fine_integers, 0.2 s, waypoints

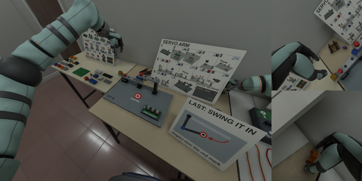R 707 -472 819, 16 4 -99, 97 -18 15, 33, tips 13 8 105, 13 70 105, 5 36 62. L 688 190 1056, 3 0 -100, -88 48 -3, 18, tips 13 -18 104, 13 -61 105, 5 -37 62. Base. Head 9 32. Camera 211 13 1266, 68 13 -72, 15 -99 -4
70683,-47170,81890,23485,19668,2328,3252,1251,835,10471,1285,7050,10540,488,3645,6229,68845,19034,105601,-15847,26845,-279,1787,1313,-1819,10411,1276,-6082,10518,547,-3651,6182,0,0,0,1552,5610

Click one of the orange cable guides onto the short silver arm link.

70633,-47209,81542,23475,19650,2332,3247,1259,803,10471,1266,7021,10530,489,3643,6289,68822,19042,105626,-15848,26849,-291,1779,1335,-1867,10411,1274,-5987,10518,545,-3651,6122,7,-12,1,1531,5614
